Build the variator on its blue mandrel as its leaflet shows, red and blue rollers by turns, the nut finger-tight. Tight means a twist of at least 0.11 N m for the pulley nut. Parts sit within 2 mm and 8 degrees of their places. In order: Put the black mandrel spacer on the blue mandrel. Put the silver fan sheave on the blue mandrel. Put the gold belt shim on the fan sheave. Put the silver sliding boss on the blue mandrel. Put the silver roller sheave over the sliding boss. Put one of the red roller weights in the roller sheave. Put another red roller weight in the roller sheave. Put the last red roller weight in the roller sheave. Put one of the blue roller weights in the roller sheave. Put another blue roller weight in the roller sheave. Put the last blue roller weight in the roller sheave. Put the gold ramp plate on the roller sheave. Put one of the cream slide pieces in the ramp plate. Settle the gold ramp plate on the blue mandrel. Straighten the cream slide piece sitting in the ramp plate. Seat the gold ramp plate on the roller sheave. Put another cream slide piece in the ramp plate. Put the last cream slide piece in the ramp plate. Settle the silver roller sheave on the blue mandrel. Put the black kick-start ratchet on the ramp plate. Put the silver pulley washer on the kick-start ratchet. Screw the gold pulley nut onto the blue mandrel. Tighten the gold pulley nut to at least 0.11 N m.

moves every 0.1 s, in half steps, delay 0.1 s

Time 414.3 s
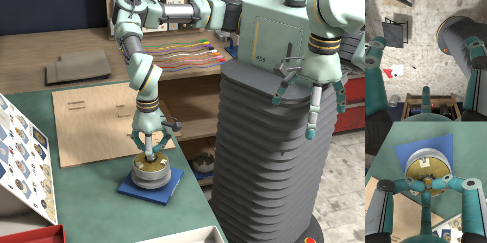C533 R479678486504600497412503453014t500488632i517509632m488507633e461599554 L569617445500600500427500568142t500582647i571459647m429459647e637575439

R501500502500542500500i491497496
R501500502500534500500t500505497i490497495m509495494
R501500502498526501500t500506496i489498494m509494493
R501498502500492500500i488498494m510493493
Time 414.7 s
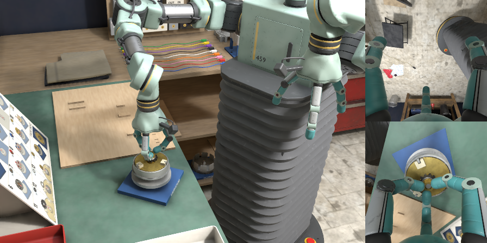C533 R479678486504600496404503473014t500488632i518508633m489508633e461599554 L569617445500600500427500568142t500582647i571459647m429459647e637575439

Rt500507496i487497493
Rt500507495i486497492m511492492
Rt500508495i486496492m512492491
Rt500508494i486496491m513492490
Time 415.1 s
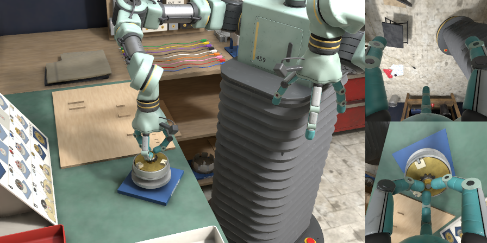C533 R479678486504600497405503467014t500488632i517508633m488507633e461599554 L569617445500600500427500568142t500582647i571459647m429459647e637575439

Rt500505497i491497495m508495495
Rt500501499i498499499m502499499
Rt500499500i501501500m499501500
Rt500497500i502501500m498501500
Rt500496500i504502500m496502500
Rt500491500i506504500m493504500
Rt500489500i507505500m491505500
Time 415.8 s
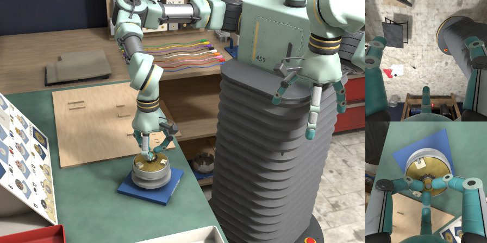C533 R479678486504600497405503468019t500485632i519510633m486508633e461599554 L569617445500600500427500568142t500582647i571459647m429459647e637575439

Ri503503500
Rt500495500i500501500
Rt500498500
hold
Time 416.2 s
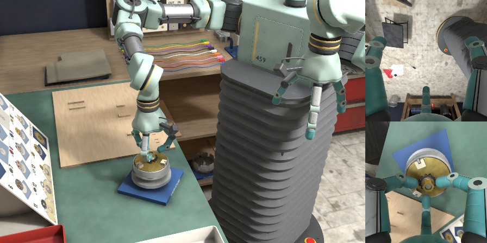C533 R479678486504600497405503468035t500475632i523513633m478513633e461599554 L569617445500600500427500568142t500582647i571459647m429459647e637575439

hold
R501494502
R501488504
R501476504
R501462504
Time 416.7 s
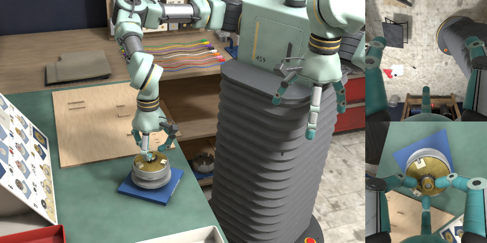C533 R479677486504600497405503468036t500474632i522513632m478513633e461598554 L569617445500600500427500568142t500582647i571459647m429459647e637575439

R501452502
R501456502
R501468502
hold
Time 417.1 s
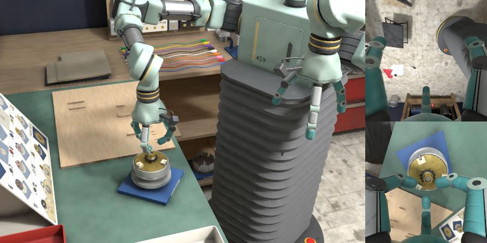C533 R479670486504600496405503468036t500474632i522513632m478513633e461594555 L569617445500600500427500568142t500582647i571459647m429459647e637575439

hold
hold
R506484513500492500500
R514466527501480502500t500496500i503502500m496502500
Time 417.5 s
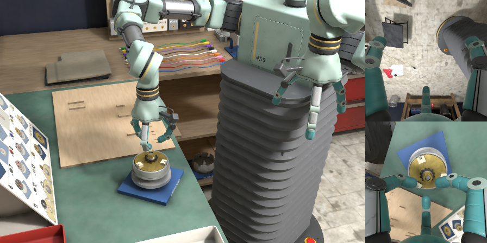C533 R479669486504600497406503467036t500474632i522513632m478513633e461593555 L569617445500600500427500568142t500582647i571459647m429459647e637575439

R529434554501458504500t500492504i510506507m489506507
R543408577502438508500t500489507i510506507
R549390584502430508500t500492506
R546388579503434505500t500495504
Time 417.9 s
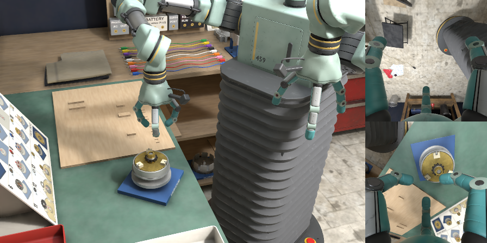C533 R485656496501600498420500441057t500464638i532518639m468519639e461583563 L569617445500600500427500568142t500582647i571459647m429459647e637575439

R531406556505454503500t500498501
R517432533504474501500t500498501
R506462513t500500499
Rt500501499
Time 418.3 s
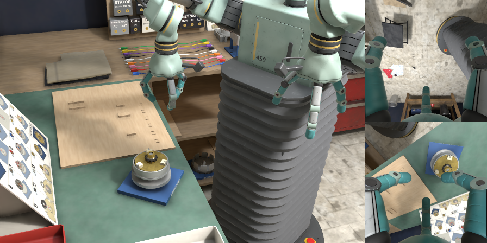C533 R489643503500600500434500425060t500462640i533519639m467519640e463574568 L569617445500600500427500568142t500582647i571459647m429459647e637575439

Rt500500499
Rt500499500
Rt500499501
hold
R497502497500504500500
R492512486500512500500
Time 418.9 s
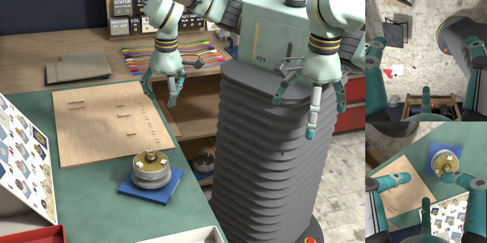C533 R489643503500600500434500425060t500462640i533519639m467519640e463574568 L569617445500600500427500568142t500582647i571459647m429459647e637575439

R478532463500532500500t500505496i493496493m507496493
R459560432498556501500t500513493i490494493m510494493
R451586416498568501500i490495494m510494494
R451604418498564501500t500507496i492496498m508495497
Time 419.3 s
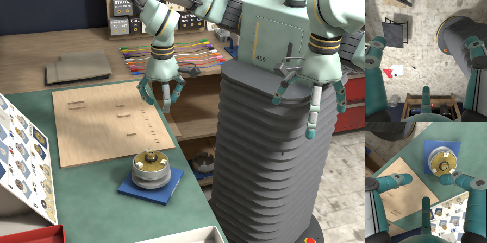C533 R485649495500600500420500441043t500470635i525515634m474515634e463580560 L569617446500600500427500568142t500582647i571459647m429459647e637575439

R463610439500548500500m505497499
R479606466498530501500t500501500
R491590488t500502500i499499500
R498564501t500499502
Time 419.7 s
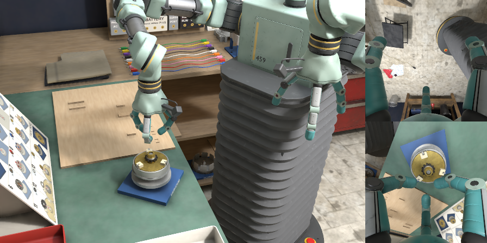C533 R479667485501600500407501464032t500474633i520512633m480511633e463592552 L569617445500600500427500568142t500582647i571459647m429459647e637575439

R501536502t500503500
R501516502
hold
hold
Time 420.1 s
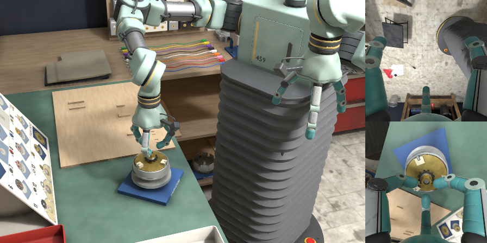C533 R479674485500600500406500465029t500477633i520511633m480511633e463595551 L569617445500600500427500568142t500582647i571459647m429459647e637575439

hold
R501502504
R501508504500498500500
R501518504
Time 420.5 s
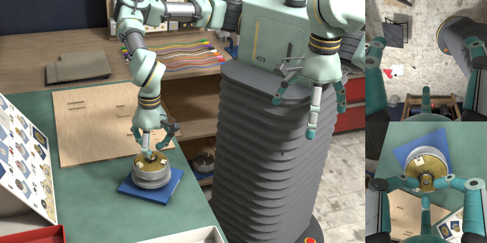C533 R479675485500600500406500465029t500477633i520511633m480511633e462596551 L569617445500600500427500568142t500582647i571459647m429459647e637575439

R501524502
R501524502
R501518502
hold
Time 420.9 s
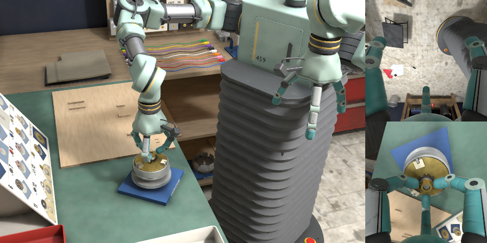C533 R479679485500600500407500464029t500477633i520511633m480511633e462598551 L569617445500600500427500568142t500582647i571459647m429459647e637575439

hold
hold
Rt500504500i496498500m504498500
Rt500505500i496497500
Ri496497500m504498500
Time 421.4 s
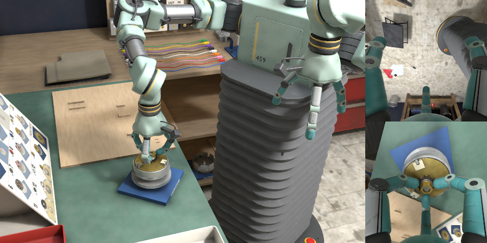C533 R479680485500600500407500464026t500479633i518511633m482510633e462599551 L569617445500600500427500568142t500582647i571459647m429459647e637575439

Rt500504500i496497500m504498500
Rt500504500i495498500m504498500
Rt500504500i499500500m504497500
Rt500499499i500500499m504497500
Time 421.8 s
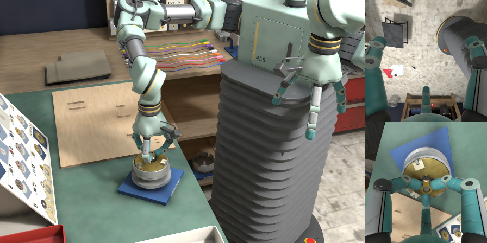C533 R479680485500600500407500464017t500484633i515509634m486508633e462599551 L569617445500600500427500568142t500582647i571459647m429459647e637575439

Rt500503497i495497496m504498497
Rt500507495i488493492m510494492
Rt500511493i484491488m513492488
Ri484491489
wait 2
R501498502501512502500t500510494
R501498502501524502500
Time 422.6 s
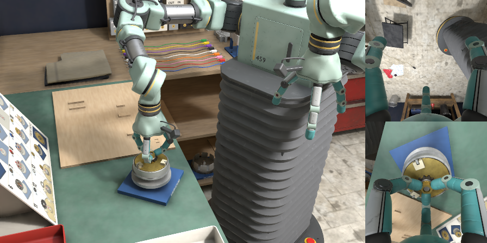C533 R479680485500600500406500466017t500484632i516509633m487508633e462599551 L569617445500600500427500568142t500582647i571459647m429459647e637575439

R501498502500532500500
R501498502500534500500
R501498502500536500500t500511493i483492488m514491488
R501498502500536500500t500512492i480492486m515489486
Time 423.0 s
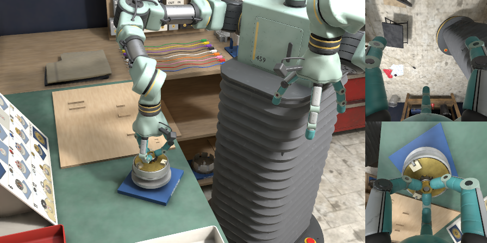C533 R479680485500600500401500484017t500484633i517507633m488509633e462599551 L569617445500600500427500568142t500582647i571459647m429459647e637575439

R501498502500528500500t500514490i478491484m517488484
R501498502500522500500m517487483
R501498502500516500500i477492483m517486483
R501498502500514500500
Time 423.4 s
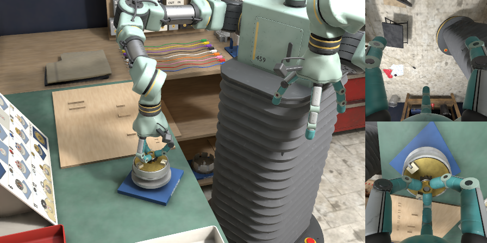C533 R479680485500600500400500498017t500484633i517506633m488510633e462600551 L569617445500600500427500568142t500582647i571459647m429459647e637575439

R501498502500512500500
R501498502500498500500
hold
hold
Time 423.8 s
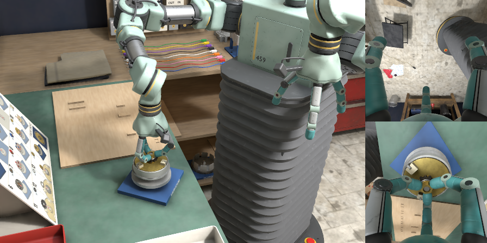C533 R479680485500600500400500499017t500484633i517507633m488509633e462600551 L569617445500600500427500568142t500582647i571459647m429459647e637575439

Rm517485482
hold
Rt500510494i484494490m512490489
Rt500502499i496499498m503497498
Rt500499500i501500500m499501500
Rt500497500i502501500m498501500
Rt500496500i504502500m496502500
Rt500494500i505503500m494503500
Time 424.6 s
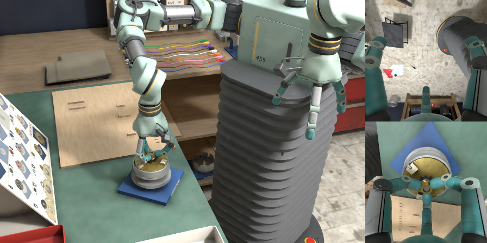C533 R479680485500600500400500499020t500482633i517507633m487510633e462600551 L569617445500600500427500568142t500582647i571459647m429459647e637575439

Rt500493500i505505500m492504500
Rm493502500
hold
hold
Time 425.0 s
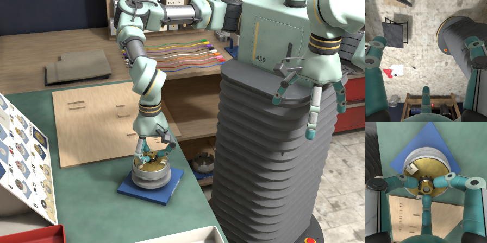C533 R479680485500600500400500499034t500475633i522512633m479513633e462600551 L569617445500600500427500568142t500582647i571459647m429459647e637575439

hold
hold
R501494504
R501488504
R501474504
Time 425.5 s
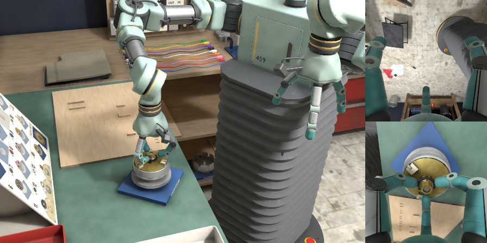C533 R479679485500600500400500499036t500474633i523512633m478513633e462599551 L569617445500600500427500568142t500582647i571459647m429459647e637575439

R501456502
R501446502
R501450504
R501462504
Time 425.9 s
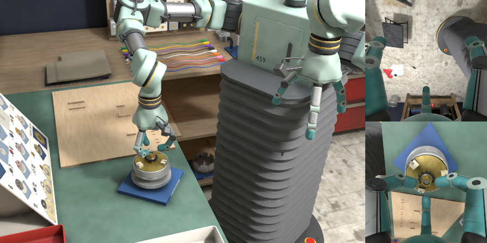C533 R479672485500600500400500499036t500474633i523512633m478513633e463595552 L569617445500600500427500568142t500582647i571459647m429459647e637575439

hold
hold
hold
hold
R506482513500490500500
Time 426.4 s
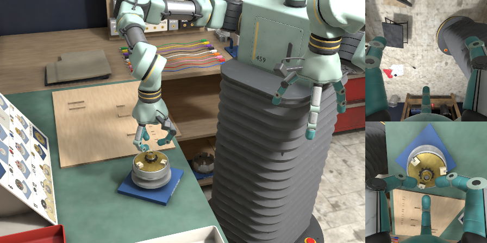C533 R479670485500600500400500499036t500474633i523512633m478513633e463593552 L569617445500600500427500568142t500582647i571459647m429459647e637575439

R514464527500478500500t500497500i502502500m497501500
R529432554500456500500t500492503i509506506m490505506
R543408577500438500500t500488506i510506506m490506506
R547388585500430500500t500491506i508505505
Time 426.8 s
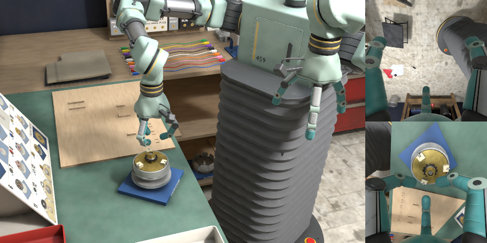C533 R482663490500600500401500483046t500470635i527515636m473516636e462586558 L569617445500600500427500568142t500582647i571459647m429459647e637575439

R544386579500434500500t500494504
R531406556500454500500
R517432531502474499500t500497502
R507462512t500499500
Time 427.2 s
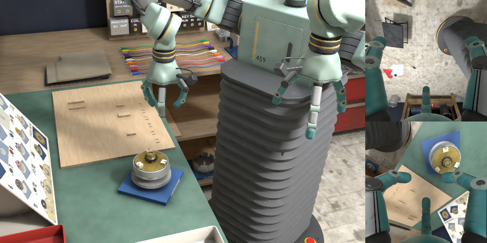C533 R488646502499600499413499451060t500462640i533519639m468519639e462575567 L569617446500600500427500568142t500582647i571459647m429459647e637575439

Rt500501499
hold
hold
hold
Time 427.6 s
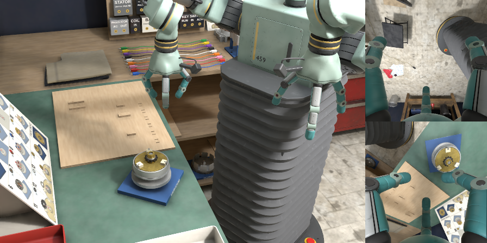C533 R489643502500600500414500449059t500462639i533519639m468519639e463574567 L569617445500600500427500568142t500582647i571459647m429459647e637575439

hold
hold
hold
hold
